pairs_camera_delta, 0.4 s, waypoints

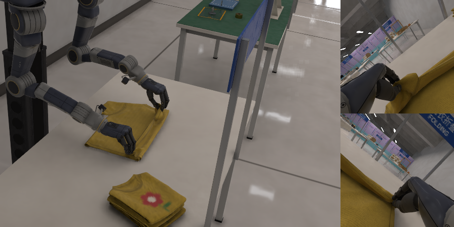R -153 138 1761, 41 85 33, 87 -26 -41, 0, tips 13 39 125, 21 50 125, 4 49 126, -12 47 122, -28 49 109. L -48 -23 1994, 20 91 37, -91 2 42, 0, tips 16 -45 121, 20 -59 126, 4 -56 124, -12 -52 122, -28 -54 109. Base. Camera 1051, 11 -86 -50

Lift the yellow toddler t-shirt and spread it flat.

R: position x=+0 y=+0 z=+0 thumb thumb_x=+6 thumb_y=+34 thumb_z=-17 index index_x=-2 index_y=-19 index_z=-9 middle middle_x=+1 middle_y=-11 middle_z=-6 ring ring_x=+0 ring_y=+0 ring_z=+0 little little_x=+0 little_y=+1 little_z=+0 | L: position x=-20 y=+7 z=+13 rotation rx=-1.6 ry=+2.5 rz=-3.3 thumb thumb_x=+3 thumb_y=-21 thumb_z=-11 index index_x=+0 index_y=+18 index_z=-7 middle middle_x=+1 middle_y=+5 middle_z=-3 ring ring_x=+0 ring_y=+0 ring_z=+0 little little_x=+0 little_y=+0 little_z=+0 | base forward=+0 left=+0 turn_left=+0.0
